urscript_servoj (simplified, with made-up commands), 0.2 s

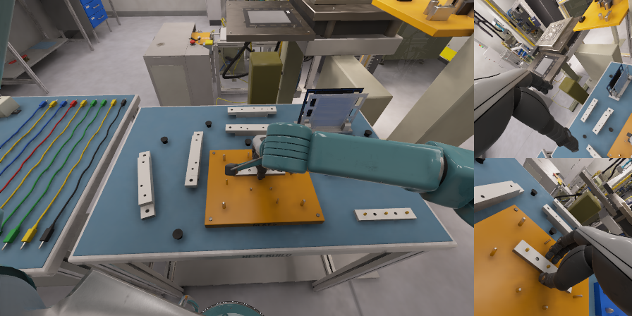R joints 89 10 -91 106 41 -83 80, 475 63 36, 2 0 -100, 95 32 2, 28, tips 16 25 124, 24 67 125, 7 68 125. L joints 138 1 -46 30 51 -112 22, 561 135 524, 0 0 -100, -100 0 0, 96, tips 15 12 123, 21 -106 124, 4 -106 125. Torso joints 255. Base. Head 18 50. Camera 163 24 445, 61 20 -77, 31 -95 0
right: servoj([1.5522, 0.1761, -1.5940, 1.8519, 0.7158, -1.4400, 1.3997])
right: rq_move(180)
right: set_thumb([0.016, 0.025, 0.124])
right: set_index([0.024, 0.067, 0.125])
right: set_middle([0.007, 0.068, 0.125])
left: servoj([2.4145, 0.0248, -0.8056, 0.5283, 0.8895, -1.9506, 0.3791])
left: rq_move(0)
left: set_thumb([0.015, 0.012, 0.123])
left: set_index([0.021, -0.106, 0.124])
left: set_middle([0.004, -0.106, 0.125])
set_torso([0.255])
set_base([0.000, 0.000, 0.0000])
set_head([0.3131, 0.8711])

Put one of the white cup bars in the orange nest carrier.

right: servoj([1.5715, 0.2006, -1.5710, 1.8867, 0.7413, -1.4595, 1.3915])
right: rq_move(162)
right: set_thumb([0.016, 0.021, 0.124])
right: set_index([0.024, 0.071, 0.125])
right: set_middle([0.007, 0.070, 0.125])
set_base([0.000, 0.000, 0.0001])
